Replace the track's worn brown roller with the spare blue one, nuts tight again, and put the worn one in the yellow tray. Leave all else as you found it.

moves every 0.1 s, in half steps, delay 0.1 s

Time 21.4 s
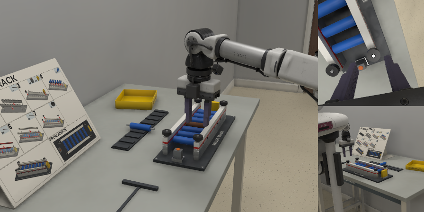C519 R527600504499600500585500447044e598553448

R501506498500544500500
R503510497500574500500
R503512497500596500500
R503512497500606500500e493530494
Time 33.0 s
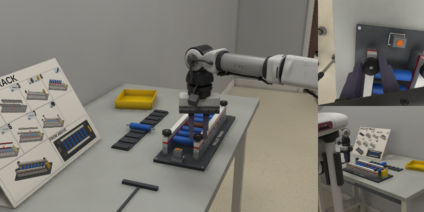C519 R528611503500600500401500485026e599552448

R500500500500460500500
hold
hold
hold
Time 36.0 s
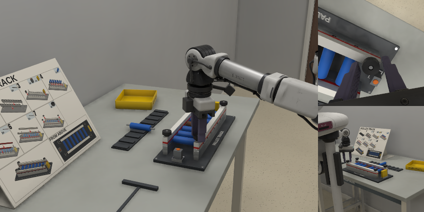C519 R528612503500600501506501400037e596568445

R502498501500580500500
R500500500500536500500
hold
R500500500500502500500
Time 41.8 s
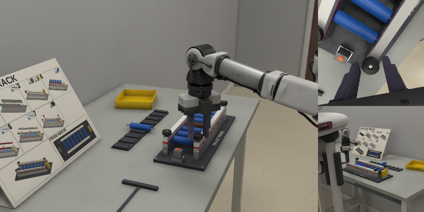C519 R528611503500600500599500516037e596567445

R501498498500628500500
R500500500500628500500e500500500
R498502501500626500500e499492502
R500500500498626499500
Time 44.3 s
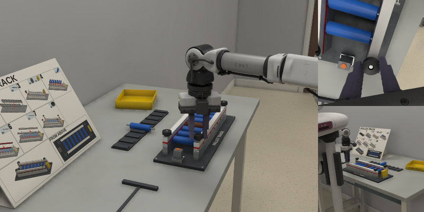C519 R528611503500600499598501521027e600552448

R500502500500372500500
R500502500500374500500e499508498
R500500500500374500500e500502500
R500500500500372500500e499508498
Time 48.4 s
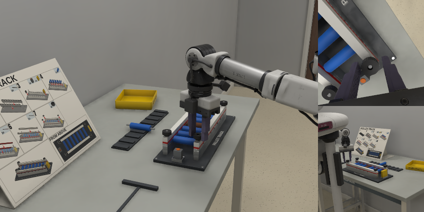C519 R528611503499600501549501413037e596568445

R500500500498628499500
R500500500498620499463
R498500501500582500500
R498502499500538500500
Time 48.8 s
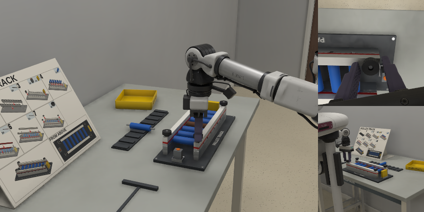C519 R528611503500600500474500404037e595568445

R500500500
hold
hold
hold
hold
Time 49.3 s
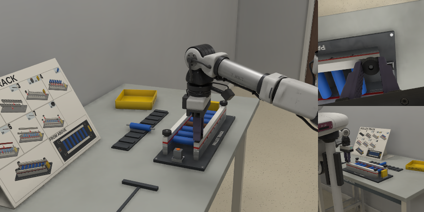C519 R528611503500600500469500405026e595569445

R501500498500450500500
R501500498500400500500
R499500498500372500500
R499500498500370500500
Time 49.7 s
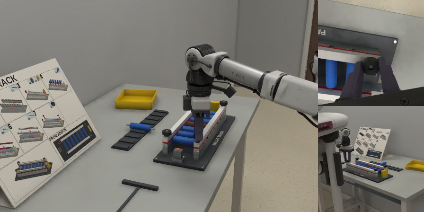C519 R528611503500600500522500403026e596565445

R499500498500370500500
R499500498500370500500e513456506
R499500498500370500500
R499500498500370500500
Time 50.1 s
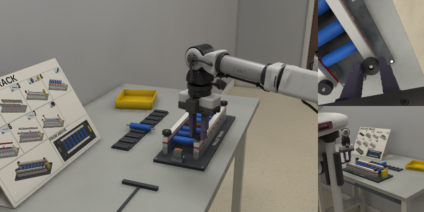C519 R528611503500600500590500456026e598557446

R499502498500370500500
R501502498500368500500e503484505
R501500498500368500500e501492502
R501500498500370500500e500502500
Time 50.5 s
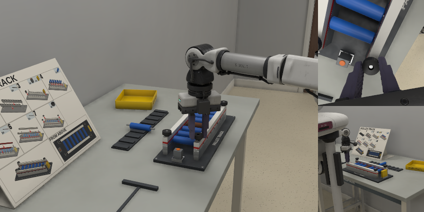C519 R528611503500600500595500533026e600553448

R501500498500370500500e499498502
R501500498500370500500e499496502
R501500498500370500500e500500500
R501500498500372500500
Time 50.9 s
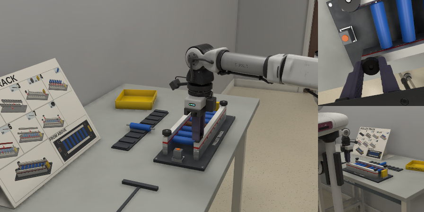C519 R528611503500600500522500597026e600552448

R501500498501372498500e498504499
R501500498501372498500e500498500
R501500498500372500500e496508499
R501500498500372500500e499498502
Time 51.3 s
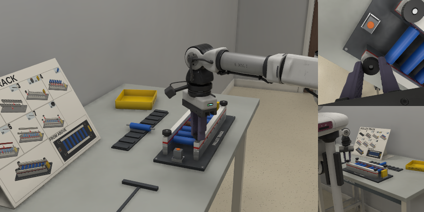C519 R528611503500600500438500579026e600552448

R501498498500372500500e499510498
R502498501500372500500e500500500
R500498500500372500500
R500498500500380500500
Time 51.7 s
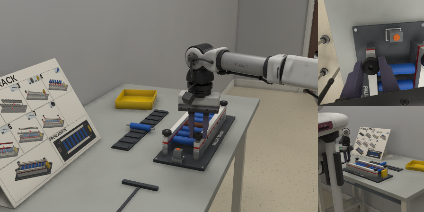C519 R528610503500600501400500501026e600551448

R500498500501420498500
hold
R500500500500494500500
hold
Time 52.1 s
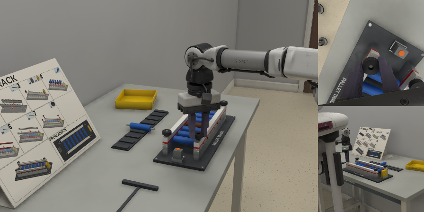C519 R528610503500600501406500467026e601547449

hold
R500490500e497510497
R500480500e495518494
R500470500e495520494
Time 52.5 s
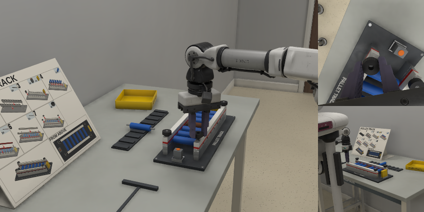C519 R528609503500600501406500467026e601548449

R499470498500502500500e497512497
R495478488500514500500
R492488477500534500500
R485496460500562500500
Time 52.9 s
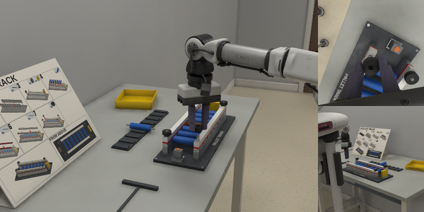C519 R527604501500600501403500477026e600551448

R476496445500586500500e503524490
R470494433498604499500e500524492
R469494428498608499500
R473506436500598500500
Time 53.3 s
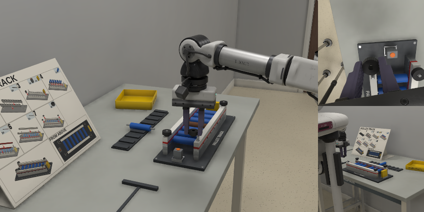C519 R522603488501600500409500542026e600557446

R477526450500584500500
R485552466499560502500
R491574481499540502500
R496584486499528502500
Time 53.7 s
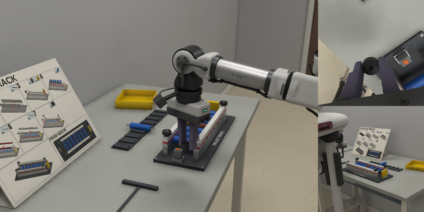C519 R518612481500600500437500577026e600565444

R496582491500522500500
R498568493500516500500
R497550495500510500500
R499532498
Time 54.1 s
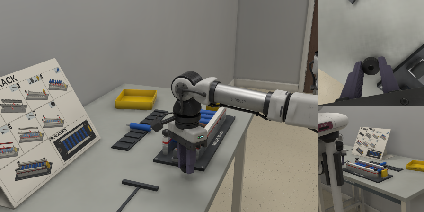C519 R518626479501600500447500585026e600572443

R500518500
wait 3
R500500500500500500514
hold
hold
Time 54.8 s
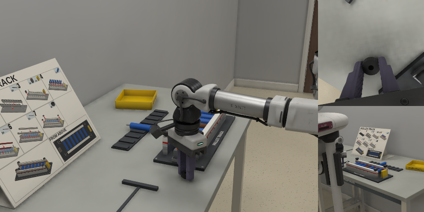C519 R518628479500600500447500585026e600573442

hold
hold
hold
R500494500
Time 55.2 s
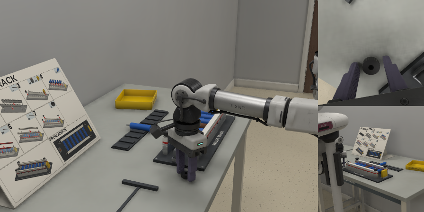C519 R518628479500600500447500585040e600573442

R500484500
R500474500
R499468502
R499462502500508500500
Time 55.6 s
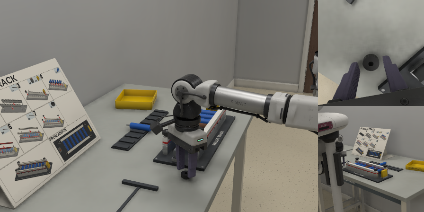C519 R518624479500600500447500585040e600571443

R498456501500522500500
R496440505500546500500
R495420509500574500500
R493416517500596500504
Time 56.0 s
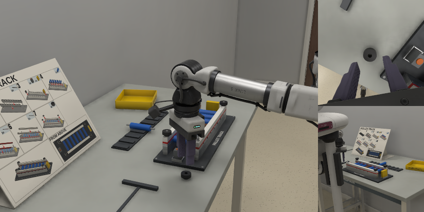C519 R517612480500600500475500597040e599566444

R491436524500608500500e485454516
R489464530498616499500e482458518
R488484534498620499500
R487496536500622500500
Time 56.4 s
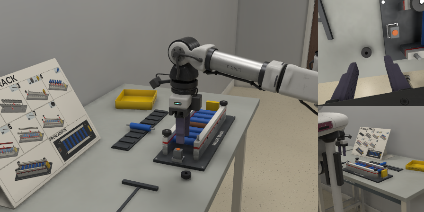C519 R516603485500600499542501591044e597560446

R487502538502622501500e476498512
R487502538500622500500e477490514
R486498540500622500500
R486498540500622500500
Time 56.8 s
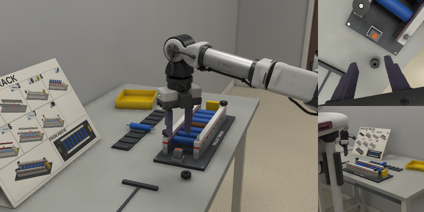C519 R513602494500600499598500518044e590560450

R486498540500622500500e474492517
R486498540500622500500e474488519
R486498540500622500500
R486502540500622500500e472502517
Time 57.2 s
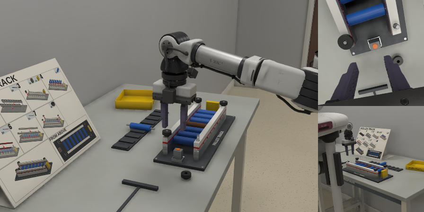C519 R510602502500600500578500438044e584560453

R487502538500622500500e476492518
R487498536500620500500e474496519
R487500536500616500500
R489502530500598500500
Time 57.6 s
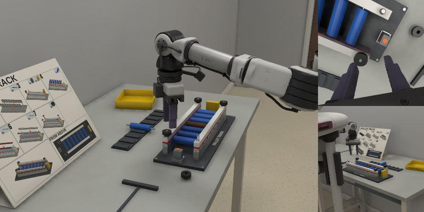C519 R507602509500600500506500400044e579560457

R492500521500570500500
R497498512500540500500
R498500506500518500500
hold
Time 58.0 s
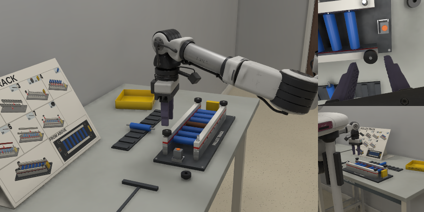C519 R506602512500600500472500404044e576562458

hold
hold
R500510500
R498524499
R498538499500502500500
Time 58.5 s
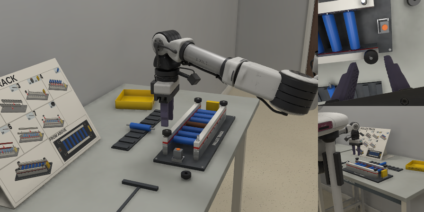C519 R506604512500600500472500404044e576563458

R498542499
R500534500
R500522500
hold
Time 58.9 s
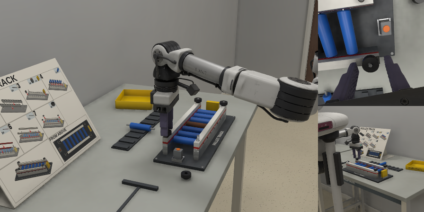C519 R506611512500600500471500404044e576567457

R500504500
hold
R500500500500500500460
R500500500500500500460
R500500500500500500460
hold
R500500500500500500460
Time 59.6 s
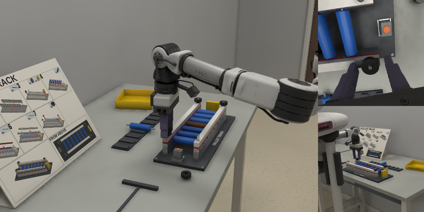C519 R506612512500600500471500404035e576567457

R500500500500500500471
hold
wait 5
R499500498500450500500
R499500498500402500500
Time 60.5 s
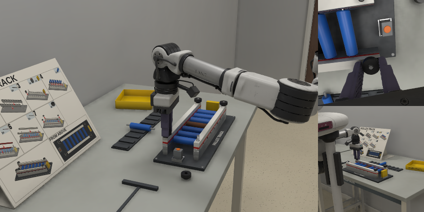C519 R506612512500600500472500404027e576567457

R499500498500374500500
R501500498500372500500
R501500498500370500500
R501502498500372500500
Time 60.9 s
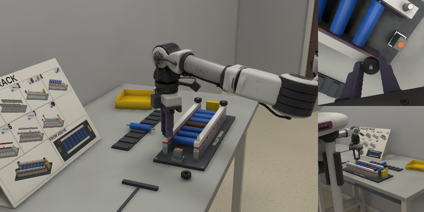C519 R506612512500600500554500416027e577562457

R501502498500372500500
R501502498500372500500
R501502498500370500500
R501502498500370500500
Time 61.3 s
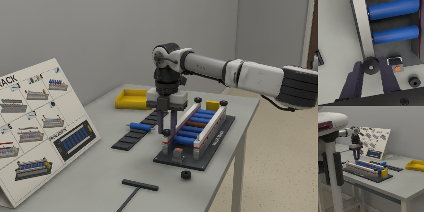C519 R506612512500600500599500488027e578557458

R501502498500372500500
R501502498500372500500
R501502498500372500500e501488504
R501502498500372500500e499498502
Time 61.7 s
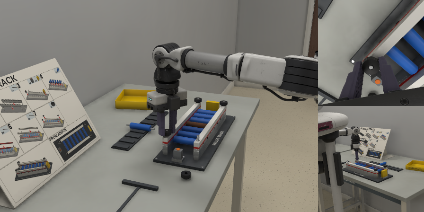C519 R506612512500600500572500570027e579552459

R501502498500372500500
R500502500500372500500e500500500
R500502500500372500500
R500502500500372500500e497512497
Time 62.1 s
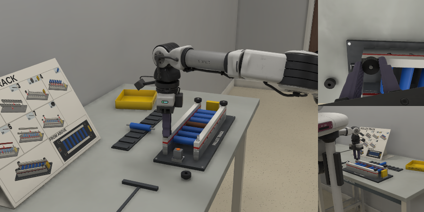C519 R506611512500600500491500600027e579552460

R501502498500372500500e499508498
R501502498500372500500
R500502500500372500500e502496501
R500502500500372500500e501504498
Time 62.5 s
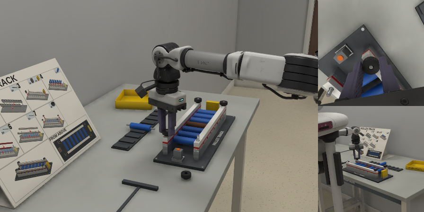C519 R506611512500600500417500556027e579552460

R500502500500372500500
R500502500500380500514
R500502500500420500510
R500502500500462500500
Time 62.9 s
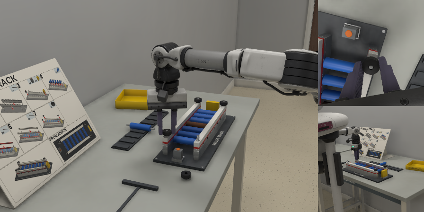C519 R506611512500600500403500475027e580549461

hold
hold
hold
hold
hold
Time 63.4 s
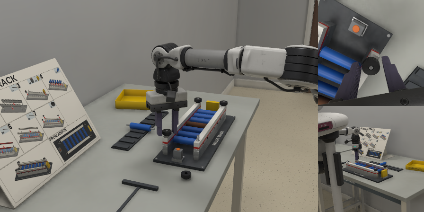C519 R506612512500600500406500467037e580548461

R500500500500550500500
R500500500500598500500
R500500500500626500500
R498500499500626500500
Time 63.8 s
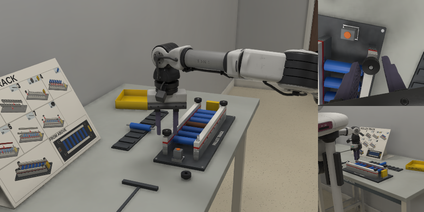C519 R506612512500600500402500520037e579552460

R500500500500628500500e492536491
R500500500500628500500
R500500500500628500500
R500500500500626500500
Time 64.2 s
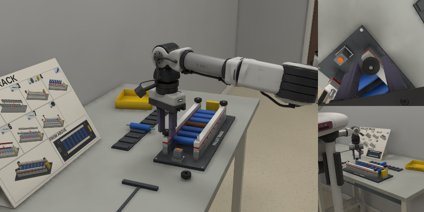C519 R506611512500600500454500589037e578559458

R500500500500626500500
R500500500500626500500
R500500500500628500500
R500502500500628500500
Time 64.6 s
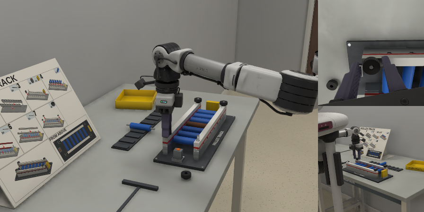C519 R506611512500600500528500596037e577562458

R500500500500628500500
R501500502500626500500
R500500500500626500500
R500500500500628500500
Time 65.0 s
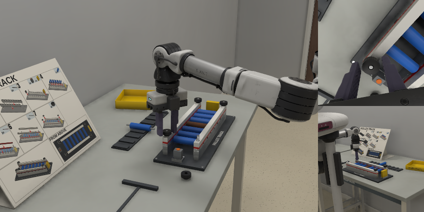C519 R506611512500600500596501528037e576567457

R500500500500628500500e498502501
R500500500498626499500e502490501
R500500500498626499500
R500500500500628500500
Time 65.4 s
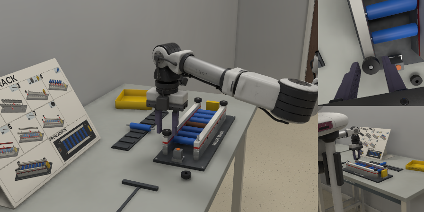C519 R506611512499600499582500443037e576567457

R500502500500628500500
R500500500500626500500e502492501
R500500500500626500500e501482502
R498498499500620500482
